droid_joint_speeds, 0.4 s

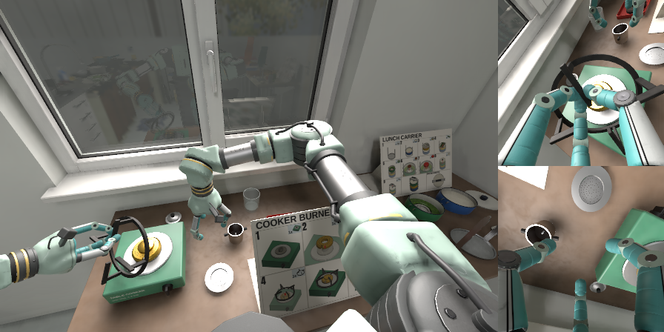R joints 90 35 -103 98 -119 92 154, 515 -178 167, 0 0 -100, 49 87 0, 75, tips 0 -46 146, 39 23 147, -40 22 146. L joints 62 44 -70 96 112 -40 63, 580 67 227, 32 -82 -47, -93 -36 -1, 0, tips 0 11 146, 4 -4 145, -6 -4 145. Torso joints 426. Base. Head -34 35. Camera 100 -49 698, 67 -46 -58, -56 -83 0

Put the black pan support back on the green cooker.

[0.00, 0.00, 0.00, -0.01, 0.00, 0.00, -0.01, 0.47, 0.000, 0.000, 0.000, 0.000, 0.000, 0.000, 0.000, 0.000, 0.000, 0.34, -0.25, -0.34, -0.16, -0.28, -0.30, 0.56, 0.78, 0.000, 0.000, 0.000, 0.000, 0.000, 0.000, 0.000, 0.000, 0.000, 0.000, 0.000, 0.000, 0.000, 0.00, 0.00]
